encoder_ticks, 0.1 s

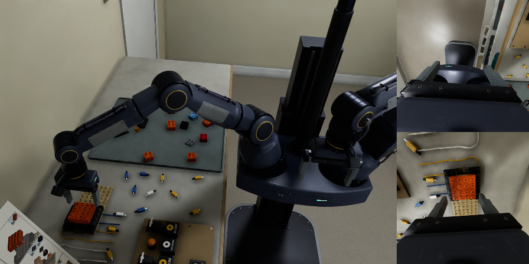R joints 52 40 -11 54 -3 69 -60, 342 -707 80, 0 0 -100, 1 -100 0, 77. L joints -42 20 10 100 -16 77 58, 309 -21 264, 0 0 -100, 0 -100 0, 110. Torso joints 480. Base. Camera 945 -304 906, -77 -7 -64, -12 99 4
2645,2505,1918,2657,2015,2836,1366,77,1567,2273,2159,3184,1867,2928,2705,110,480,0,0,2048

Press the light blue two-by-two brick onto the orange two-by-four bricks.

2657,2428,1915,2772,2011,2795,1343,77,1567,2272,2159,3184,1867,2928,2705,110,480,0,0,2048
